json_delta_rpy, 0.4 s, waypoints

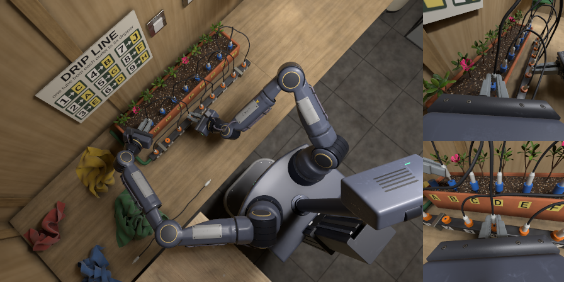R 590 51 79, 84 21 -50, 24 -97 0, 11. L 688 209 142, 39 -77 -50, -89 -45 0, 11. Base. Camera 266 260 1307, 14 -15 -98, -72 -69 0

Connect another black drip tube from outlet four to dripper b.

{"right": {"position": {"x": -1.8, "y": -0.3, "z": -5.0}, "grip": 0.00}, "left": {"position": {"x": -0.5, "y": 1.4, "z": -3.5}, "rotation": {"roll": 0.5, "pitch": 0.1, "yaw": 0.1}, "grip": 0.00}}
